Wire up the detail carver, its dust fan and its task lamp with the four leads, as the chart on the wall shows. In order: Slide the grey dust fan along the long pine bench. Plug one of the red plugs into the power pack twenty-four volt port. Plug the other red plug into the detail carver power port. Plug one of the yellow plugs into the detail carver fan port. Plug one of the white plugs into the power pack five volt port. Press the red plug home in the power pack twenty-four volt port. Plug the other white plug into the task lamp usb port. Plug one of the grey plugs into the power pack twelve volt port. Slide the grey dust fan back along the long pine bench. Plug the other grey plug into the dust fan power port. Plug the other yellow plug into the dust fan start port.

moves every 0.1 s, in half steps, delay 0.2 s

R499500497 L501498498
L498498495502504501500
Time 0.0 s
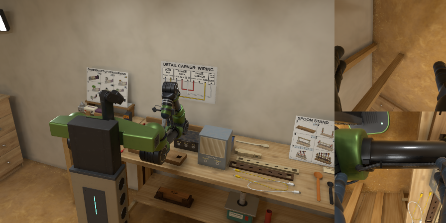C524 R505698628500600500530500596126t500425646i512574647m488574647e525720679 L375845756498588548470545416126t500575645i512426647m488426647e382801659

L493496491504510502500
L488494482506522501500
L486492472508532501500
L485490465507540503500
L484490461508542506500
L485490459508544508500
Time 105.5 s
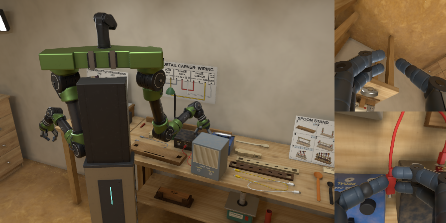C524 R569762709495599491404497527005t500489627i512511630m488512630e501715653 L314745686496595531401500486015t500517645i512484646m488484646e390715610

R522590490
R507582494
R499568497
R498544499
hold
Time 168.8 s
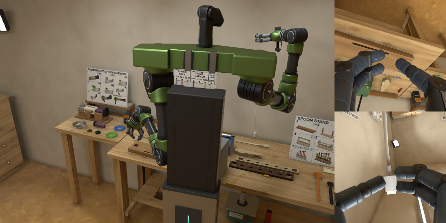C524 R626580674416520551447498415012t500485628i512514630m488514630e655654625 L454732668505595531402499519015t500517645i512484646m488484646e501703573

B518557524
B519561525
B520564527
B521567528
B522569529
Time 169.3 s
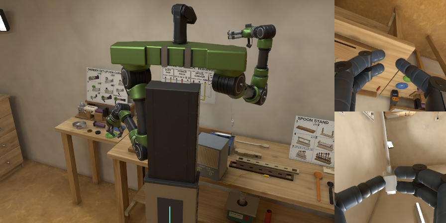C524 R587580699412520543455498410012t500485628i512514630m488514630e617654655 L416732678503595531400500510015t500517645i512484646m488484646e469703587

B522570529
B521569529
B520567529
B520565528
B520562526
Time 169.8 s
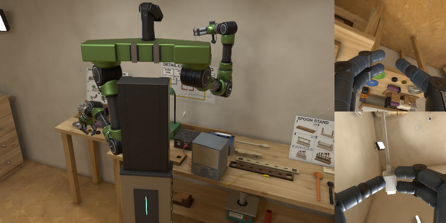C524 R538580725408520534465498406012t500485628i512514630m488514630e574654683 L370733684500595531400500499015t500517645i512484646m488484646e434703599

B518558524
B516553523
B515547521
B514541517
B511534514
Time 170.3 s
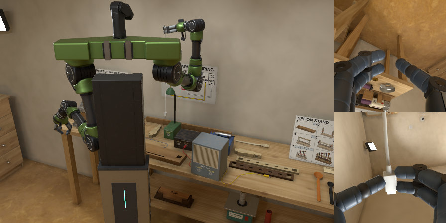C524 R494580741405520525474498403012t500485628i512514630m488514630e536654702 L332733685497595531401500490015t500517645i512484646m488484646e404703607

B508526511
B506518508
R511498494500500500500 B504511505
hold
hold
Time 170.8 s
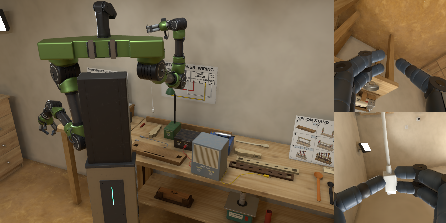C524 R473579747404520521478498402012t500485628i512514630m488514630e520654710 L313733684496595531401500485015t500517645i512484646m488484646e391703609

hold
R502500496
hold
hold
hold
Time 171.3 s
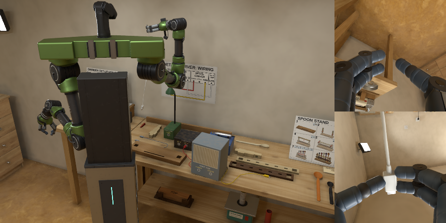C524 R475580747404520521479498402012t500485628i512514630m488514630e519654710 L314732684495595531401500485015t500517645i512484646m488484646e391703609

hold
hold
hold
hold
hold
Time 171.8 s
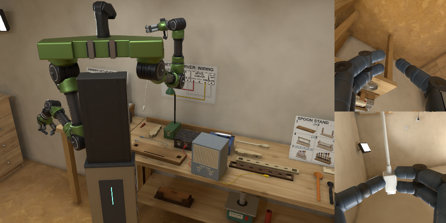C524 R474580747404520521479498402012t500485628i512514630m488514630e519654710 L313732684495595531401500485015t500517645i512484646m488484646e391703609

hold
hold
hold
hold
hold
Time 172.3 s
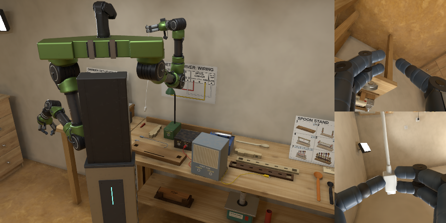C524 R474580747404520521479498402012t500485628i512514630m488514630e519654710 L313732684495595531401500485015t500517645i512484646m488484646e391703609

hold
hold
hold
hold
hold
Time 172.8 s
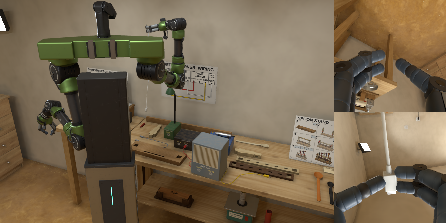C524 R474580747404520521479498402012t500485628i512514630m488514630e519654710 L313732684495595531401500485015t500517645i512484646m488484646e391703609

hold
hold
hold
hold
hold
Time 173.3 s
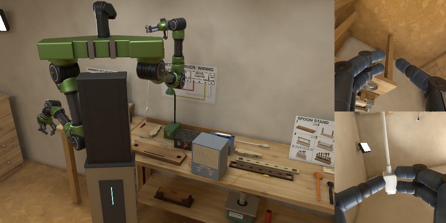C524 R474580747404520521479498402012t500485628i512514630m488514630e519654710 L313732684495595531401500485015t500517645i512484646m488484646e391703609

hold
hold
hold
hold
hold
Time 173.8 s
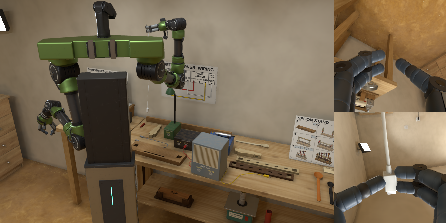C524 R474580747404520521479498402012t500485628i512514630m488514630e519654710 L313732684495595531401500485015t500517645i512484646m488484646e391703609

hold
hold
hold
hold
hold
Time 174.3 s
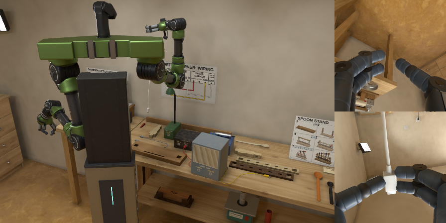C524 R474580747404520521479498402012t500485628i512514630m488514630e519654710 L313732684495595531401500485015t500517645i512484646m488484646e391703609

hold
hold
hold
hold
hold
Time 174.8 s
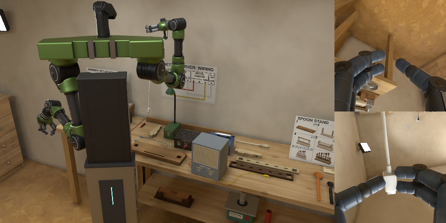C524 R474580747404520521479498402012t500485628i512514630m488514630e519654710 L313732684495595531401500485015t500517645i512484646m488484646e391703609

hold
hold
hold
hold
hold
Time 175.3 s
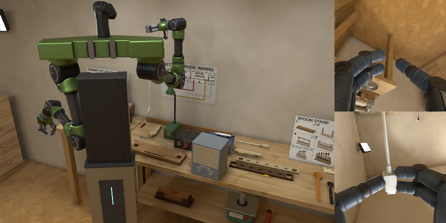C524 R474580747404520521479498402012t500485628i512514630m488514630e519654710 L313732684495595531401500485015t500517645i512484646m488484646e391703609

hold
hold
hold
hold
hold
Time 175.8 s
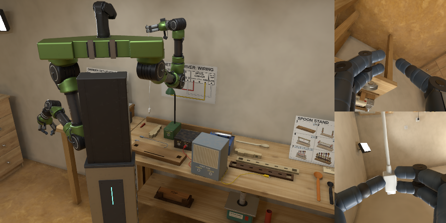C524 R474580747404520521479498402012t500485628i512514630m488514630e519654710 L313732684495595531401500485015t500517645i512484646m488484646e391703609

hold
hold
hold
hold
hold
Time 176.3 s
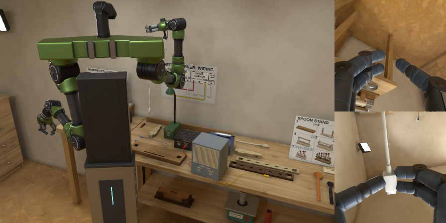C524 R474580747404520521479498402012t500485628i512514630m488514630e519654710 L313732684495595531401500485015t500517645i512484646m488484646e391703609

hold
R499500497
R496504505500506500500
R492508514502512501500
R487516525502522501500
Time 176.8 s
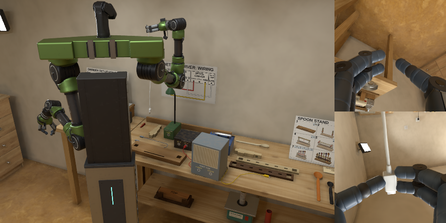C524 R474580747404520521478498402012t500485628i512514630m488514630e519654710 L313732684495595531401500485015t500517645i512484646m488484646e391703609

R483522534504528502500
R481524540504534502500
R481526540503536503500
R481526538503536503500
R483526534503536503500
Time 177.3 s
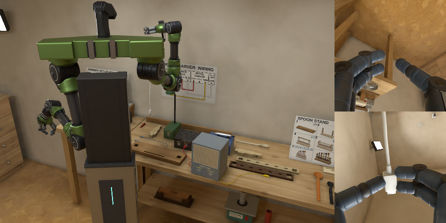C524 R471584755410519539460499408012t500485628i512514630m488514630e511660710 L313732684495595531401500485015t500517645i512484646m488484646e391703609

R486524531504536502500
R489524526504538502500
R491522520504538502500
R493520517501538503500
R494518513501536503500
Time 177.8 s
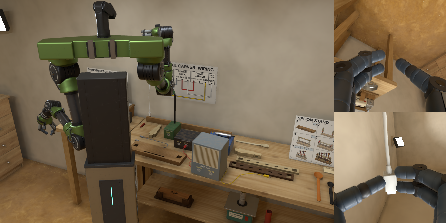C524 R469589762422516561439500421012t500485628i512514630m488514630e500667708 L313732684495595531401500485015t500517645i512484646m488484646e391703609

R496516509504536502500
R498514506504536502500
R498512504504536502500
R499510502504536502500
R499510502504538502500
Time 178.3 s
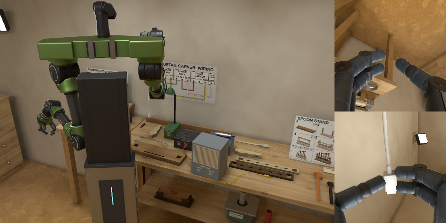C524 R469593765439513578421500439012t500485628i512514630m488514630e488672706 L313732684495595531401500485015t500517645i512484646m488484646e391703609

R498510499504538502500
R498510499502538501500
R498510499502536501500
R498508499502536501500
R497510497504536502500
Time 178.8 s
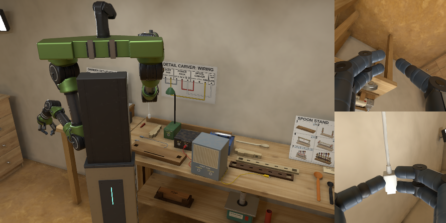C524 R469595766461511591408500461012t500485628i512514630m488514630e475675702 L313732684495595531401500485015t500517645i512484646m488484646e391703609

R497510497504538502500
R496510494504538502500
R498508490502538501500
R499508482502536501500
R501510477500536500500
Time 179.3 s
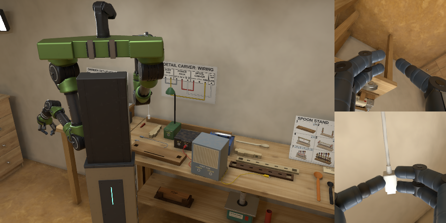C524 R469597766485509598401500485012t500485628i512514630m488514630e463677697 L313732684495595531401500485015t500517645i512484646m488484646e391703609

R503510468501536498500
R505508463501538498500
R506508455503538499500
R504508450502538501500
R504508445502536501500
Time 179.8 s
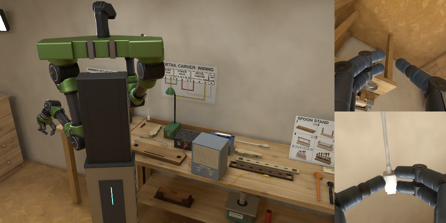C524 R469599760510509599401500510012t500485628i512514630m488514630e454679691 L313732684495595531401500485015t500517645i512484646m488484646e391703609

R504508441502536501500
R506508437500536500500
R506508437500536500500
R507506444500532500500
R506504455500526500500
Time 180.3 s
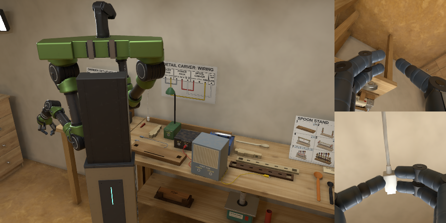C524 R470601749535508593406500535012t500485628i512514630m488514630e447680685 L313732684495595531401500485015t500517645i512484646m488484646e391703609

R506502470
hold
hold
hold
hold
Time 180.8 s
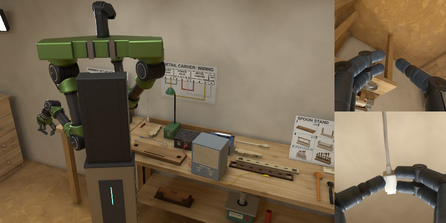C524 R471602743545508589411500545012t500485628i512514630m488514630e445681683 L313733684495595531401500485015t500517645i512484646m488484646e391703609

hold
hold
R505498498
R507500499
hold
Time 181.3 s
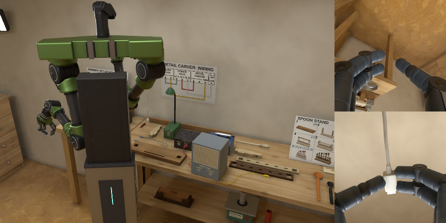C524 R471602743545508589411500545012t500485628i512514630m488514630e445680683 L313732684495595531401500485015t500517645i512484646m488484646e391703609

hold
hold
hold
hold
B494502500
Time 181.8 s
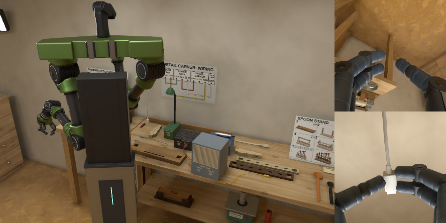C524 R471602743545508589411500545012t500485628i512514630m488514630e445681683 L313732684495595531401500485015t500517645i512484646m488484646e391703609

B481507500
R501496492 B467513499
B459517499
B459517499
B467513500
